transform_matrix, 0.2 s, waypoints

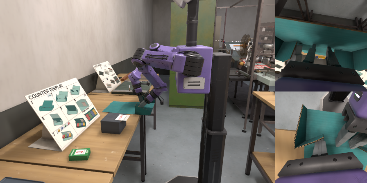R 378 -194 903, -24 -2 -97, -25 97 4, 0. L 374 -116 901, 72 -7 -69, 9 100 0, 36. Base. Camera 178 1159 1374, 16 -95 -27, -99 -16 -3
right matrix: -0.939 -0.251 -0.236 0.378 -0.254 0.967 -0.020 -0.194 0.233 0.041 -0.972 0.903; gripper: 0.000
left matrix: -0.691 0.094 0.717 0.374 0.065 0.996 -0.068 -0.116 -0.720 0.000 -0.694 0.901; gripper: 0.036
base: 0.000 0.000 0.000

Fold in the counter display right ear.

right matrix: -0.905 -0.306 -0.294 0.370 -0.314 0.949 -0.023 -0.196 0.286 0.072 -0.956 0.903
left matrix: -0.700 0.095 0.708 0.375 0.069 0.995 -0.065 -0.116 -0.711 0.004 -0.704 0.894
